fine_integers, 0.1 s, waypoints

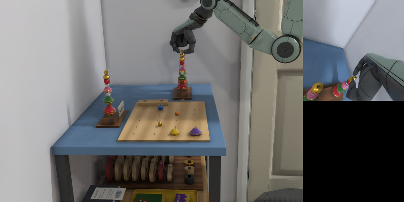R 553 -129 927, 6 -4 -100, 86 -50 7, 10, tips 22 34 129, 24 75 131, 8 53 82, -13 49 73. Base. Camera 276 1308 1155, 27 -92 -29, -96 -27 -4
55349,-12896,92715,26679,15330,579,1046,2219,3433,12910,2354,7488,13112,794,5291,8228,-1331,4929,7324,0,0,0

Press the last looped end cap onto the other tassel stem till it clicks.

55311,-12923,93155,26716,15259,598,1502,2219,3277,12912,2317,7862,13074,794,5206,8692,-1331,4836,7877,-89,0,4
